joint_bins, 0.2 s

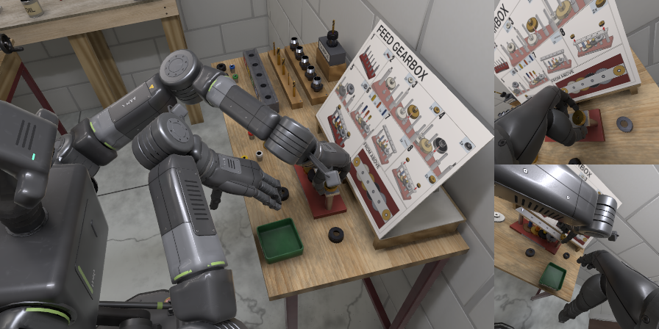R joints 118 15 -68 107 -104 111 -94, 436 9 209, 0 0 -100, 100 0 0, 96, tips 15 -12 123, 21 106 124, 4 106 125, -13 107 122, -28 104 102. L joints 122 16 -105 77 76 -83 85, 636 84 107, -1 1 -100, -91 -41 0, 21, tips 15 -22 124, 15 -73 126, 7 -44 66, -10 -42 57, -21 -40 53. Torso joints 180. Base. Camera 440 -418 782, 2 67 -74, 98 -14 -10

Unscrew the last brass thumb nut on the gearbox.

125 129 126 129 127 127 129 255 128 128 128 128 128 128 128 128 128 128 128 128 128 128 128 120 150 137 141 133 168 57 58 128 128 128 128 128 128 127 128 131 128 129 130 128 128 130 131 128 128 128
